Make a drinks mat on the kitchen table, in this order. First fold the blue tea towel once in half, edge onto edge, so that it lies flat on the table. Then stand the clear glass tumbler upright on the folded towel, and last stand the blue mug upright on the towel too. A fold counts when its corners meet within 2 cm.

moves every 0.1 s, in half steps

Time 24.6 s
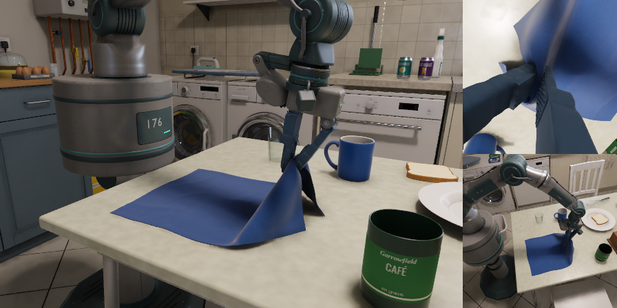C516 R527550400488599506412487546002e482429450

R470470516497500492500
R470472516497500492500
R467476517496500494500
R467480519496500494500
R464482520496500494500
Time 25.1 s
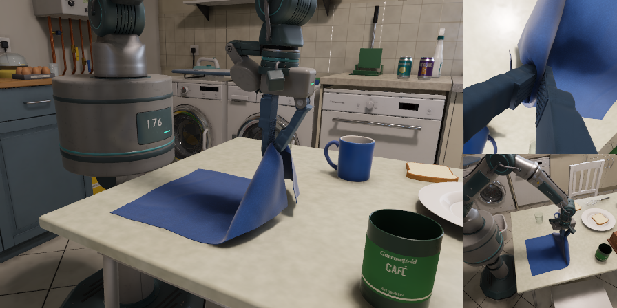C516 R519544404495600502411495546002e475416454

R462484520498500495500
R462486521498500495500
R464490520
R469494518499500497500
R476496512499500497500
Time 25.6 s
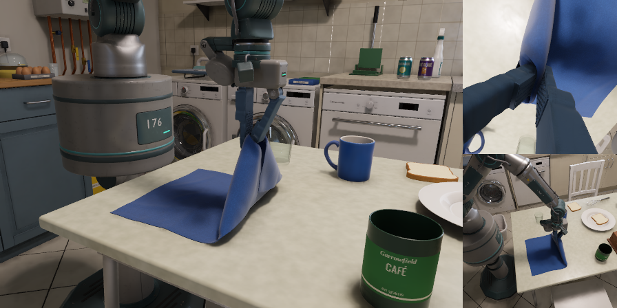C516 R509542408499600500411499546002e468407457

R484496509
R491496507
hold
hold
hold
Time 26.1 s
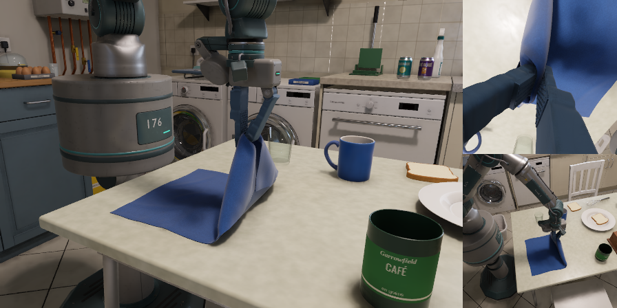C516 R508542409500600500411500546002e467406457

hold
hold
hold
hold
hold
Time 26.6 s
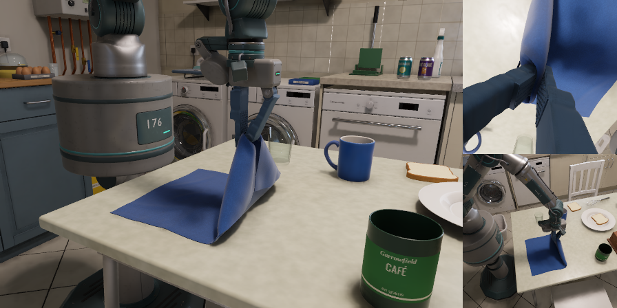C516 R508542409500600500411500546002e467406457

hold
hold
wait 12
R491498507
R480498512
R471500519
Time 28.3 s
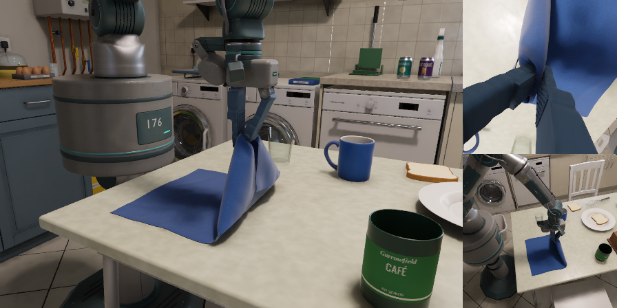C516 R506542410500600500411500546002e466405458

R466504521498498499500
R463508522
R463510522
R463512522
R465514523
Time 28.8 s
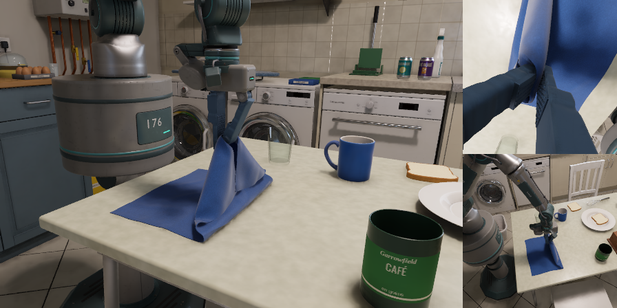C516 R496545415500600500411500545002e462402458

R465518523
R468520522
R469524520
R471526519
R474528518
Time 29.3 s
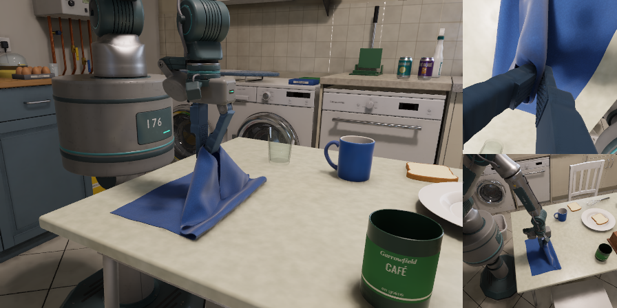C516 R488552420500600500411500545002e461403456

R477528515
R478530513
R479532511
R481536510
R486538509
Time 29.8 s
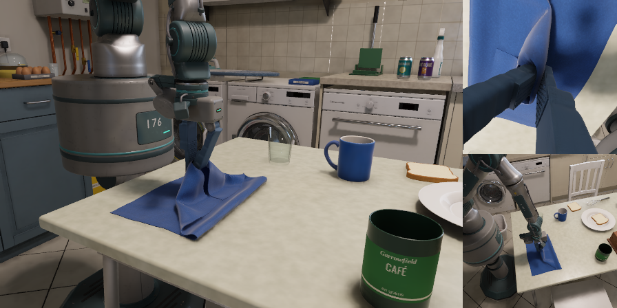C516 R482562423500600500411500545002e462408451

R491534507
R493530506
R494520504
R497512503
R497504503
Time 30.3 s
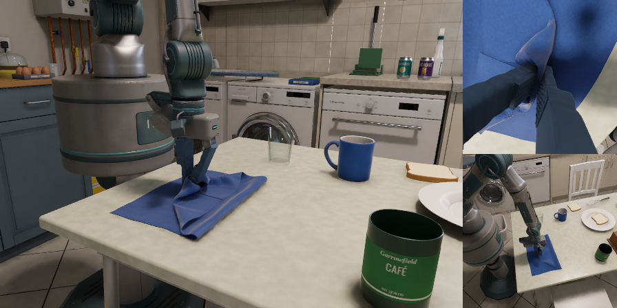C516 R480569424500600500411500545002e464414447

hold
R499498502
hold
R499498502500500500514
R499498504500500500512
hold
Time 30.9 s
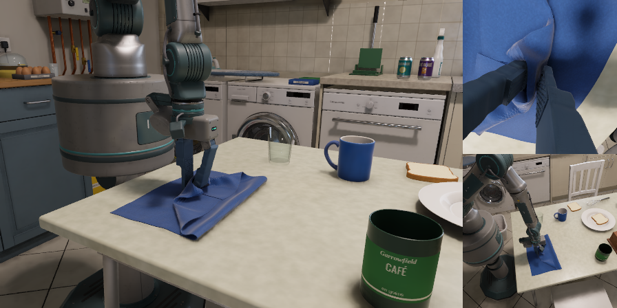C516 R480570424500600500411500545016e464414447

hold
R499496502500500500505
R497496503
R493496506
R489492511
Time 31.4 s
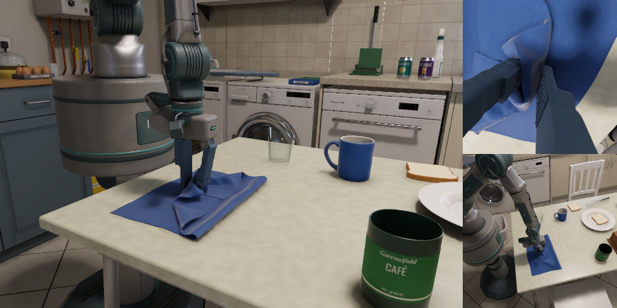C516 R479569425500600500411500545021e464414447

R485486511
R480480512
R480474512
R482466512
R487462510500502500504
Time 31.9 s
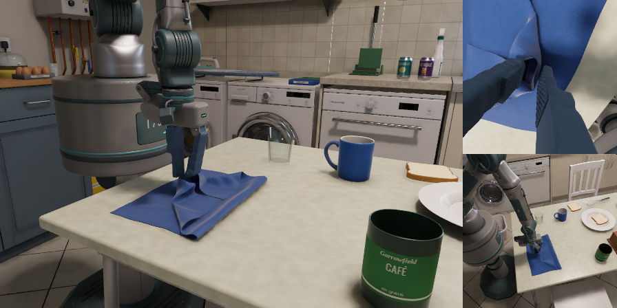C516 R474563427500600500411500546021e460408450

R493462506500506500500
R499466502500510500500
R501478503
hold
hold
hold
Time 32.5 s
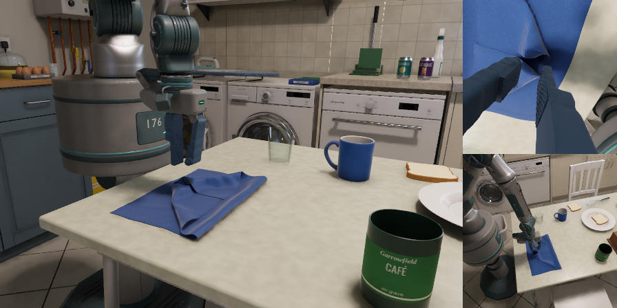C516 R474557428500600500413500550025e457403454

hold
hold
R512498503501500503507
R525500501502498505518
R536508501504496506500
R542514503504496506519
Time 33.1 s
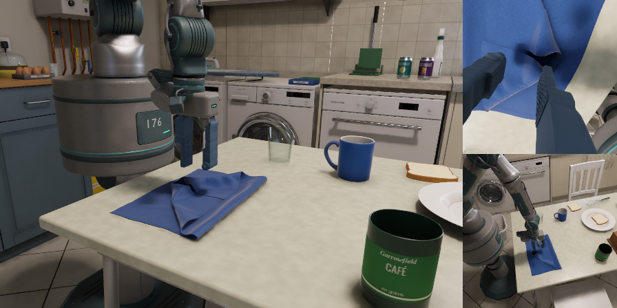C516 R480559428496600502412495548047e461405454

R542518503504496506500
R537522504502496505500
R531528504
R525530503500498500500
R514524501500498500500
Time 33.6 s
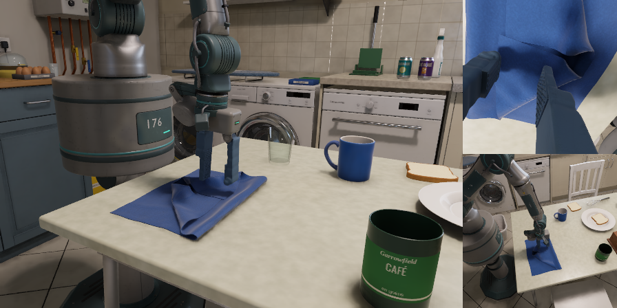C516 R489566428492600504411492546048e470413453

R508516501500498500503
R504508501500500500503
R499500502500500500503
hold
hold
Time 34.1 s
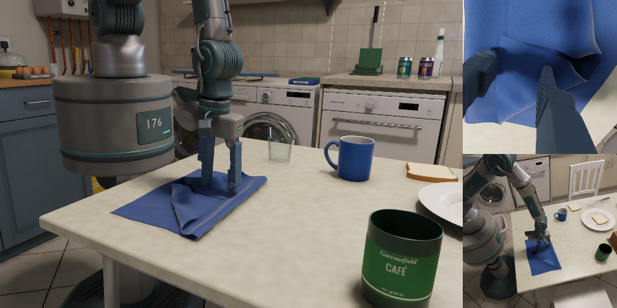C516 R489568428492600504411491545051e472415452

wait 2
R501500503
R501502503
R499504502
R497504501
R499504502
